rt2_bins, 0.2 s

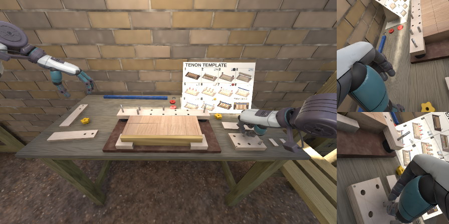R 664 -278 52, 29 -21 -93, 73 68 7, 0, tips 20 44 152, 25 67 154, 8 54 82. L 690 529 175, 1 0 -100, -57 82 0, 68, tips 21 -14 153, 29 -102 155, 6 -102 155. Camera 263 13 428, 79 12 -60, 15 -99 0

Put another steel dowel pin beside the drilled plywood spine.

0 128 128 131 128 128 128 254 129 128 128 128 128 128 128 129 127 128 128 128 128 128 128 109 128 128 128 128 128 128 128 128 128
